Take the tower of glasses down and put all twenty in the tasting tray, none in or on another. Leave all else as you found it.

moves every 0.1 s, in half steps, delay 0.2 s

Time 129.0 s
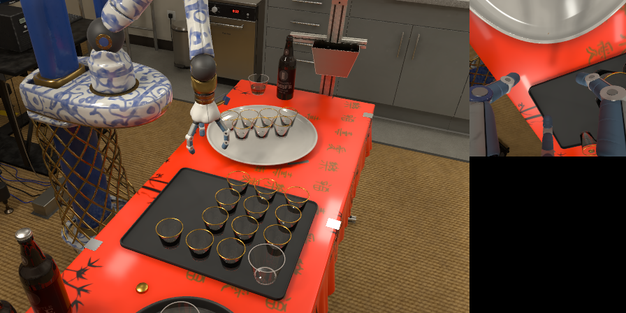C536 R480689534500600499531499405100t500442647i550529647m449529647e462558574

R518502575500464500500
R518500575502464499500
R518500575502464499500e489498541
R516502576500464500500e491500545
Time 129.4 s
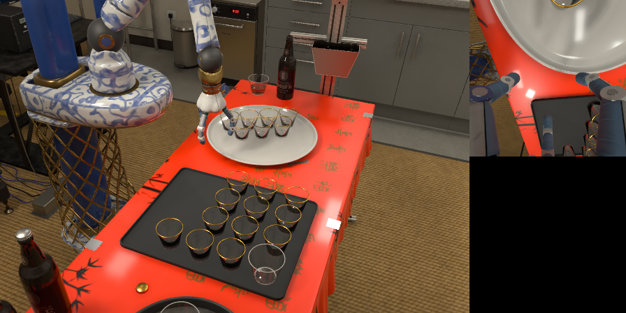C536 R484690549500600499553500415100t500442647i550529647m449529647e459556582

R518502575500464500500
R518502575500464500500
R519502577500464500500
R519502581502466499500
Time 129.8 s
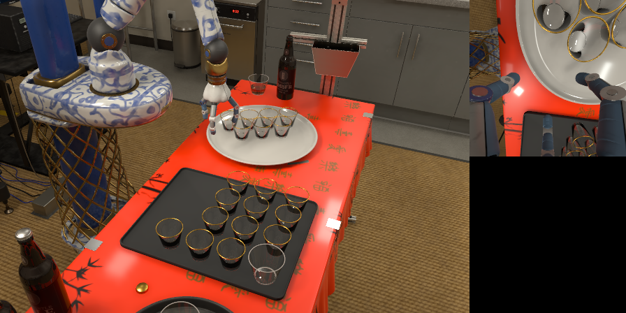C536 R488690567500600499577499436100t500442647i550529647m449529647e457556591

R523504590502470499500
R525506596500474500500
R520508585500484500500
R515510563502494499500
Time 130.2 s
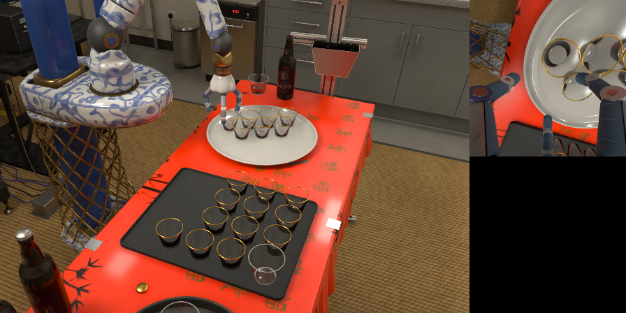C536 R492691586500600500590499457100t500442647i550529647m449529647e454557600

R508512536502498499500e501516523
R504516514
R502510504
hold
